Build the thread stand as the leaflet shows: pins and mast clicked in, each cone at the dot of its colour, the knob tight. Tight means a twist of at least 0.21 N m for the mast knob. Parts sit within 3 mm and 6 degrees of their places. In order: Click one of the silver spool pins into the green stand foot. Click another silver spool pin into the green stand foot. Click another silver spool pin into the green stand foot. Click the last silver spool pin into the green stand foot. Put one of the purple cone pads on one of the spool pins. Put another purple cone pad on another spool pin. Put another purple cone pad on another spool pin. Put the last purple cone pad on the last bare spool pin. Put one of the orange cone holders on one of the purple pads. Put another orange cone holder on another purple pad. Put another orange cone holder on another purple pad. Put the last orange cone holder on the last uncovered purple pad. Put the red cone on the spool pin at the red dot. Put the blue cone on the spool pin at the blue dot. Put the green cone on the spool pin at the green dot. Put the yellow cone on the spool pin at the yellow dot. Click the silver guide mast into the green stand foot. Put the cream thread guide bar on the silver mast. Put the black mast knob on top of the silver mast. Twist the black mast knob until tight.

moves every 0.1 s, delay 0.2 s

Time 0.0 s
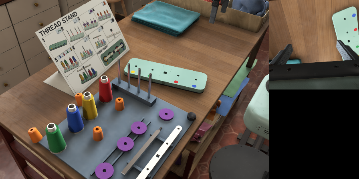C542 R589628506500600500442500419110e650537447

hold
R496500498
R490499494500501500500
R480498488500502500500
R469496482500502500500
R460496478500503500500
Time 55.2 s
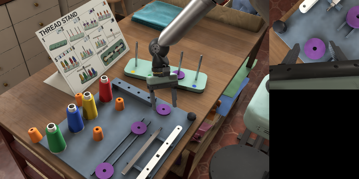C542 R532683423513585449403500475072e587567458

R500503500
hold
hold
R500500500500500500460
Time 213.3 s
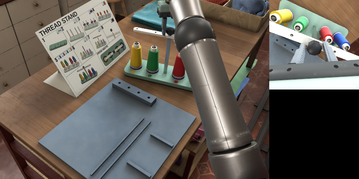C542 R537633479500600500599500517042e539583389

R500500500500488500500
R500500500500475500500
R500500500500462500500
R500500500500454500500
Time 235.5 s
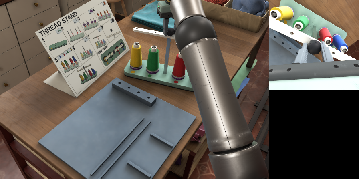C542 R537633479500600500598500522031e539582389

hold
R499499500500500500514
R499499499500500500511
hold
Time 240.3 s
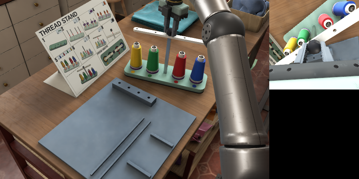C542 R537633479500600500561500421031e556580391

R500500499500550499500
R500500499500551499500
R500500499500551500500
R500500499500550500500
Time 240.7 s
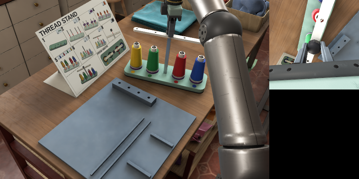C542 R537633479500600500496500400031e554579390

R500500499500551500500
R500500499499551500500
R500500498499551500500
R500500498499550500500
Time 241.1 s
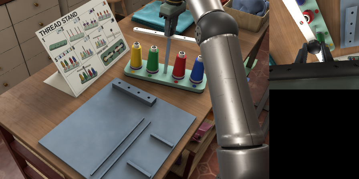C542 R537633479500600500428500431031e551579390

R500500498499550500500
R500500498499551500500
R499500498499551500500
R499500498499551500500
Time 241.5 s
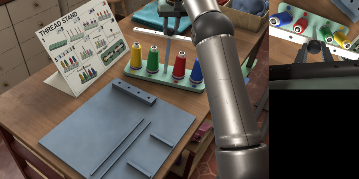C542 R537633479500600500400500500031e549579389

R499500498499551500500
R499500498499550500500
R499500498500550500500
R499499498500551500500
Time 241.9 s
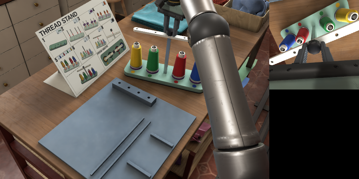C542 R537633479500600500428500570031e546580389

R499499499499551500500
R499499499499550500500
R499499499500550500500
R499499499500551500500
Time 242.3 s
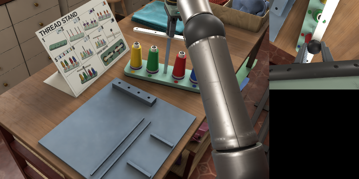C542 R537633479500600500496500600031e544580389

R499499499500552500500
R500500499500552500500
R500500498499552500500
R500500498499550500500
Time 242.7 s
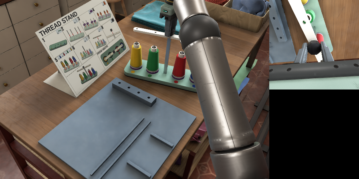C542 R537633479500600500566500575031e541581389

R499500499500538500500
R499500500500524500500
R499500500500512500500
hold
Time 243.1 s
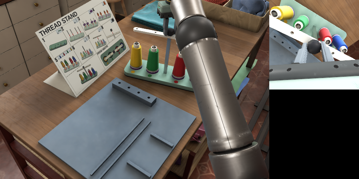C542 R537633479500600500597500523032e539582389

hold
R499500500500501500521
hold
hold
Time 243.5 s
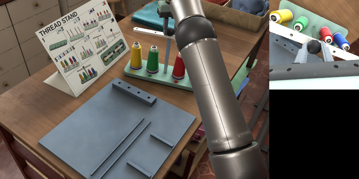C542 R537633479500600500599500517031e539582389

hold
R501499500
R501493500
R500486500
R500476500
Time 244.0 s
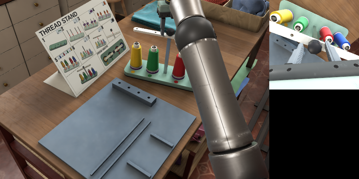C542 R537633479500600500599500516052e539582389

R500468500
R501472499
R500483499
R499492500
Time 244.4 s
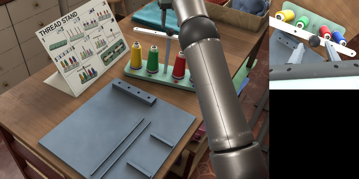C542 R537622479500600500599500516052e542583391

hold
hold
hold
hold
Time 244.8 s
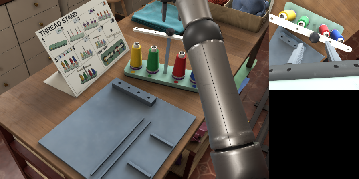C542 R537618479500600500599500516052e545586393

hold
hold
hold
hold
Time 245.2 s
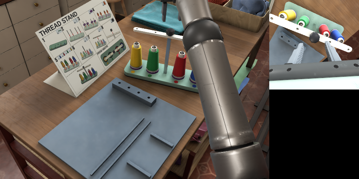C542 R537618479500600500599500516052e545586393

hold
hold
hold
hold
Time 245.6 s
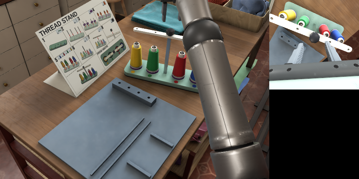C542 R537618479500600500599500516052e545586393

done
